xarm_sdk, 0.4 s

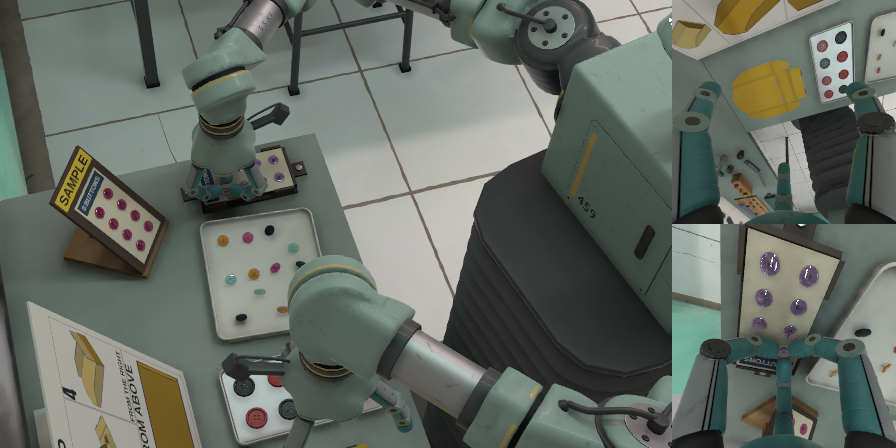R 429 -398 17, 0 0 -100, 45 89 0, 13, tips 0 -15 133, 12 7 133, -12 7 133. L 524 59 241, 0 0 -100, 0 -100 0, 142, tips 0 82 147, 71 -41 147, -71 -41 147. Base. Camera 781 456 1331, -29 -46 -84, -88 48 4
right.set_servo_cartesian([428.8, -397.9, 16.6, 179.7, -0.1, 153.5])
right.set_gripper_position(75)
right.move_thumb(0.0, -14.7, 132.6)
right.move_index(12.1, 6.6, 132.7)
right.move_middle(-12.4, 7.1, 132.7)
left.set_servo_cartesian([524.0, 59.3, 240.6, -179.9, 0.1, 0.0])
left.set_gripper_position(850)
left.move_thumb(0.0, 82.0, 146.6)
left.move_index(71.1, -41.0, 146.5)
left.move_middle(-71.1, -41.0, 146.5)
base.move(0.0, 0.0, 0.0)

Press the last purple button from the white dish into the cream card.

right.set_servo_cartesian([428.7, -397.8, 18.1, 179.7, 0.0, 153.4])
right.set_gripper_position(106)
right.move_thumb(0.0, -16.6, 132.7)
right.move_index(15.2, 8.0, 132.9)
right.move_middle(-14.0, 7.9, 132.8)
left.set_servo_cartesian([523.9, 59.5, 240.7, -179.9, 0.1, 0.0])
base.move(0.0, 0.2, 0.0)
